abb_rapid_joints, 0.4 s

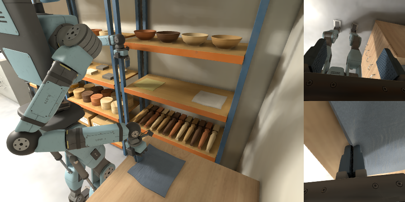R joints -48 -5 39 124 18 -77 -31, 61 -518 917, -1 -15 -99, -5 -99 15, 3. L joints 74 9 -82 96 75 -97 85, 507 -66 1214, 0 0 -100, 0 -100 0, 94. Torso joints 540. Camera -386 -870 1578, 74 45 -50, 52 -85 0
T_ROB_R: MoveAbsJ [-48.4,-5.4,38.9,123.7,17.6,-76.7,-30.8], vmax, fine, tool0;
T_ROB_R: g_MoveTo 2.6;
T_ROB_L: MoveAbsJ [74.5,8.7,-82.3,95.6,75.2,-96.6,85.2], vmax, fine, tool0;
T_ROB_L: g_MoveTo 94.0;
Set_torso [540.3];

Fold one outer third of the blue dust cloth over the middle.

T_ROB_R: MoveAbsJ [-48.7,-1.4,44.0,124.8,28.7,-84.5,-32.2], vmax, fine, tool0;
T_ROB_R: g_MoveTo 0.2;
T_ROB_L: MoveAbsJ [74.5,8.6,-82.3,95.6,75.2,-96.6,85.1], vmax, fine, tool0;
